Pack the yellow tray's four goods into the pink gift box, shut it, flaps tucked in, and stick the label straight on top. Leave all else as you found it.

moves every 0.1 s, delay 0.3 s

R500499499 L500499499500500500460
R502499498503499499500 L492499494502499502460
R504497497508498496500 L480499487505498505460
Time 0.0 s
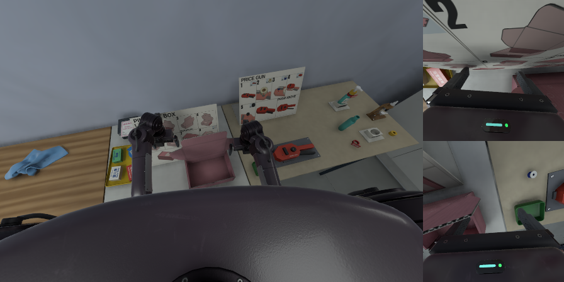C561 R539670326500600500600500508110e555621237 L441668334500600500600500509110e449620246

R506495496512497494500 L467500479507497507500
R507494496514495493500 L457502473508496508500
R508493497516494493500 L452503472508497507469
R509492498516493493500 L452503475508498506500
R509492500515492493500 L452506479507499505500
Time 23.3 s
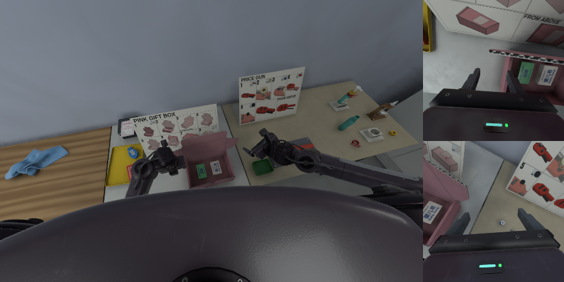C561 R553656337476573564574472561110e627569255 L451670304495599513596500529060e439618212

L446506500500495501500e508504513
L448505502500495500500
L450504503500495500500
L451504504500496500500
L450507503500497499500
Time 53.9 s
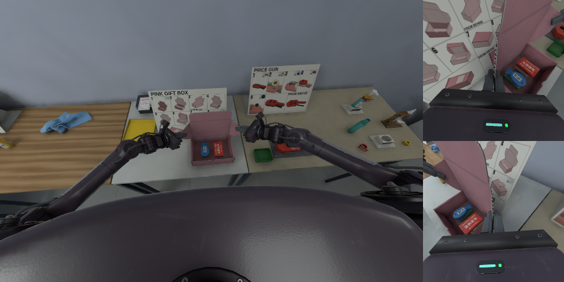C561 R533653354438556555566500575002e619584260 L466658348548561563579501439002e394602239

R492499496500518501500 L507501496500482499500
R491499496500518501500 L507501497500482500500
R492500496500517500500 L507501497500483500500
R492500497501517501500 L507501498500483499500
R493500497501517501500 L507501498501483499500
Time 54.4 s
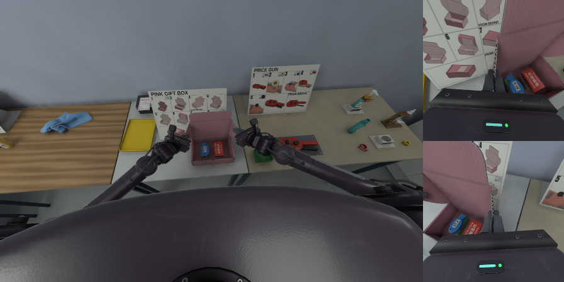C561 R530653352462556574589500546002e614594255 L469659346522561576596500471002e404610233

R493500496502517501500 L507502497502483499500
R494502493506514502500 L507504495506486499500
R495504489511511502500 L506507492511489500500e522508503
R496506486515506502500 L504509489515494501500e513504498
R497508484517501502500 L503510488517498501500e507502494
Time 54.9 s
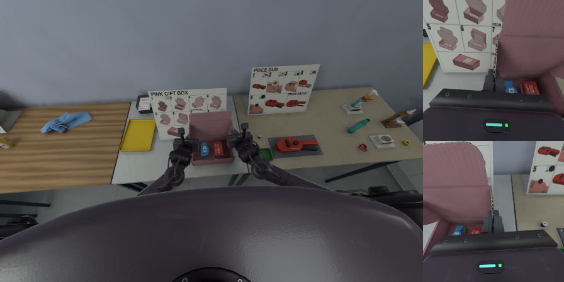C561 R527654351489553584599500513002e599607252 L472659345496559581600500505002e420617235

R499510484518498501500 L501512487517501502500
R500510485518498501500e490506495 L500513487517502502500
R501511487517497500500 L500513488517503503500
R501510489516496499500 L500512490515503504500
R501509491513497499500 L500510491512503503500
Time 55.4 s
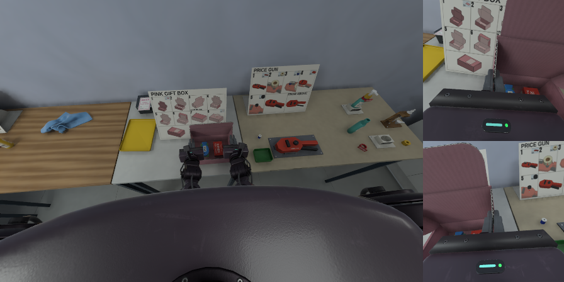C561 R527659344493524597600501507002e591613247 L474663340489530595599499512002e425619233

R501506493509498499500 L500507493509503502500
R500503495505499500500 L501504496504502502500
R500500498 L501502498501501501500
R499499499500500500500
hold
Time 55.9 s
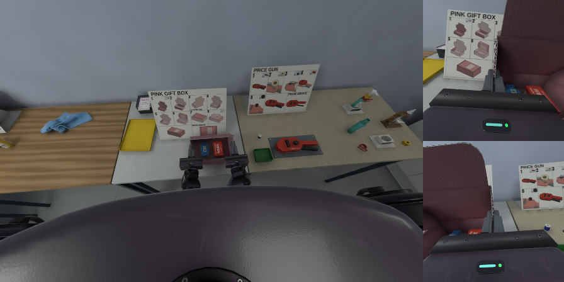C561 R528663339488499599599498512002e585616245 L473668336493506600600502507002e430620233

R500499499500500500515
hold
hold
hold
R500500497499500500500
R502500487495500499500
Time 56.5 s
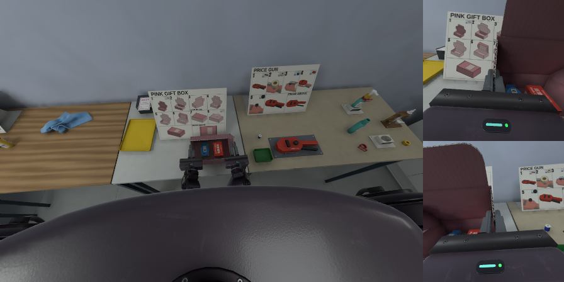C561 R528663339488499599599499512017e585616245 L473668336493505600600502507002e430620233

R504499476490499498500
R505497472488496497500
R505495475487493496540
R505492487490489495540
R504489500494485495540
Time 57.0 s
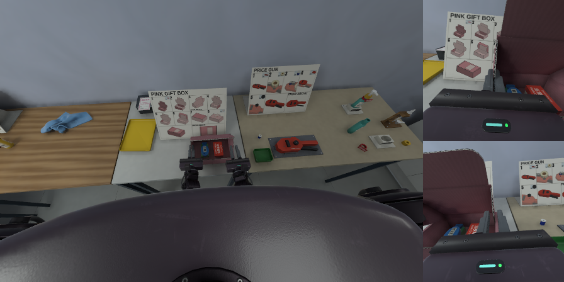C561 R529663331486512598599497515017e595611242 L474668336493505600600502507002e430620233

R504488509495484494540
R503486513495483494533
R504482517495483495500
R505478521495483496500
R506474525494483496500
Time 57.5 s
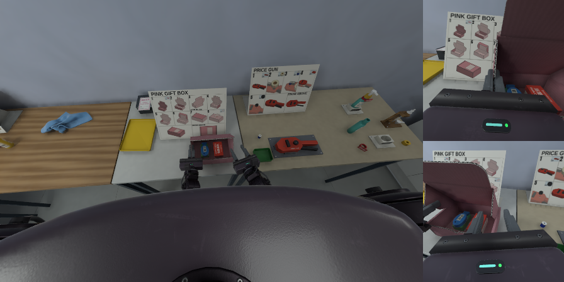C561 R531657331463528588591491541060e614594249 L473668336493505600600502507002e430620233

R505471528493484495500
R501472526493484495500
R496475520493484495500
R488477515494484495500
R481480511495484495500
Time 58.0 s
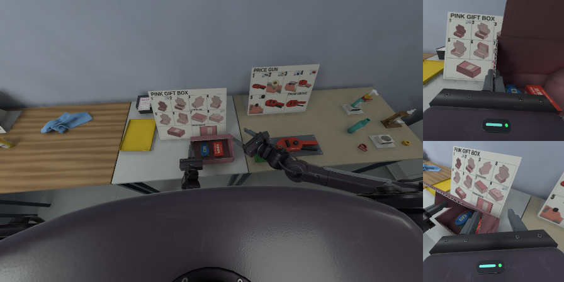C561 R534644344441542569572490568065e625573258 L473668336493506600600502507002e430620233

R477488504494484494500
R475492499495483493500e490506524
R473495497495483492500
R470496495495484492500
R469497493496484493500
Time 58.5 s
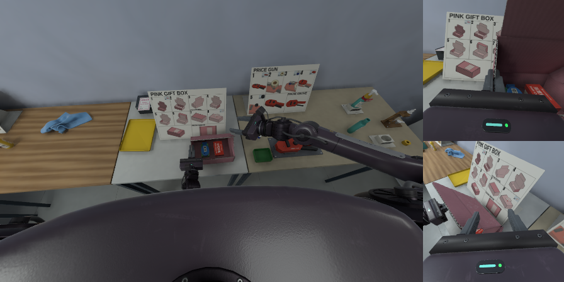C561 R524636349429556543547491588064e623571268 L474668336493505600600502507002e429620233

R469498493496484493500
R468498494496484492500
R468499494496484492500
R469498494496484493500
R472498492496485493500
